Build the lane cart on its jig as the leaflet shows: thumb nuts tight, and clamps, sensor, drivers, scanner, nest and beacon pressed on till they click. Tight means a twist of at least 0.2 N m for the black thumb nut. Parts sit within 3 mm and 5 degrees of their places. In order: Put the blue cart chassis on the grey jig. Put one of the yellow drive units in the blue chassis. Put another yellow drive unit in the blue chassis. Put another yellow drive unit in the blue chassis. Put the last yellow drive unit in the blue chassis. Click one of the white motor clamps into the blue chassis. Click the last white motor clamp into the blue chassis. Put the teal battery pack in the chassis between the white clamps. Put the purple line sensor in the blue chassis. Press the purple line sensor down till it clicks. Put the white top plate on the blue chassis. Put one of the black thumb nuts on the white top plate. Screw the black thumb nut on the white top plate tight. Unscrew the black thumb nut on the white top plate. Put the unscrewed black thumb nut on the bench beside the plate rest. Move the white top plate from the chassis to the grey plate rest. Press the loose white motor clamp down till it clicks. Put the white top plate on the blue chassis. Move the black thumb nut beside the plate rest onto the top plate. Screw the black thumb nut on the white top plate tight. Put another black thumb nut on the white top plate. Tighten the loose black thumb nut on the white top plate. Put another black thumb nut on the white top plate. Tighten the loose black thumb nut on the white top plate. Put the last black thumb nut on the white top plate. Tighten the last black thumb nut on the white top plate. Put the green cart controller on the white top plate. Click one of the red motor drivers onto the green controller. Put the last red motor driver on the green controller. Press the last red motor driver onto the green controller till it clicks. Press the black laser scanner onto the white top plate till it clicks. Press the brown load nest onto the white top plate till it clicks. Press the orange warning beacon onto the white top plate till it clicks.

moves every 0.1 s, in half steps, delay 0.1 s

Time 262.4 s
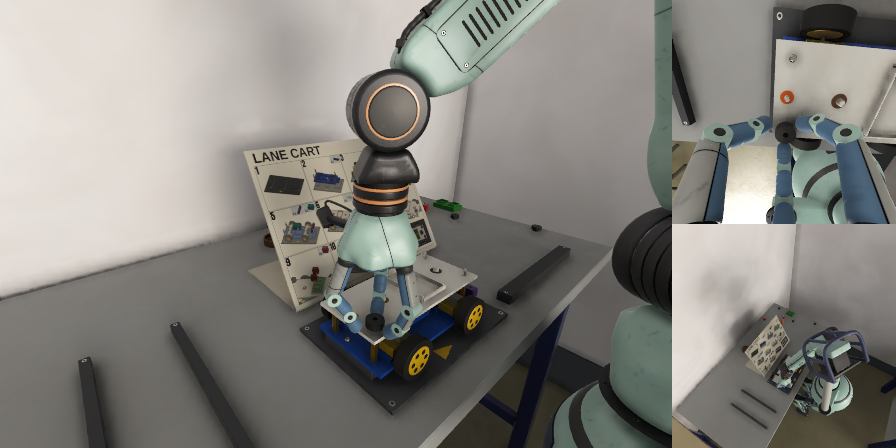C521 R513561341500600500597500526032t500476646i521512646m479512647e582446344

hold
hold
hold
R498500500500496500500t500505500i496498500m504497500
R500500500500492500500
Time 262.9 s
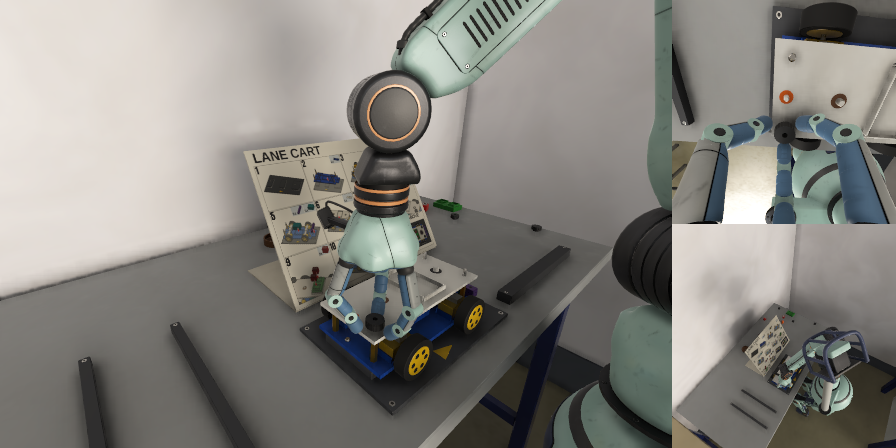C521 R513561341500600500597500526032t500476646i521512646m479512647e582446344

R500500500500492500500t500505500m505497500
R500500500500490500500t500505500i496498500m505497500
R500500500500488500500t500505500i496498500m505497500
R500500500500478500500t500501500i499499500m502499499
